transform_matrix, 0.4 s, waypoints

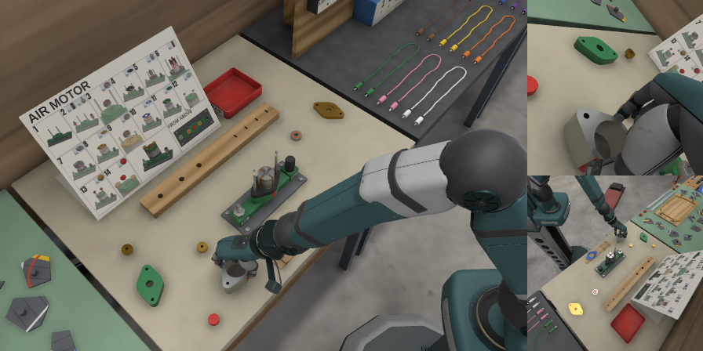R 563 -162 45, 3 1 -100, 93 -36 2, 33, tips 15 13 125, 14 78 125, 6 44 70. Base. Camera 514 238 964, -2 -58 -82, -100 3 0
matrix: 0.360 0.933 0.026 0.563 0.933 -0.360 0.012 -0.162 0.020 0.020 -1.000 0.045; gripper: 0.033; thumb: 0.015 0.013 0.125; index: 0.014 0.078 0.125; middle: 0.006 0.044 0.070
base: 0.000 0.000 0.000

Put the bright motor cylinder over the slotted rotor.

matrix: 0.364 0.931 0.027 0.562 0.931 -0.364 0.006 -0.162 0.016 0.023 -1.000 0.054; gripper: 0.019; thumb: 0.017 0.041 0.119; index: 0.018 0.051 0.119; middle: 0.006 0.044 0.065
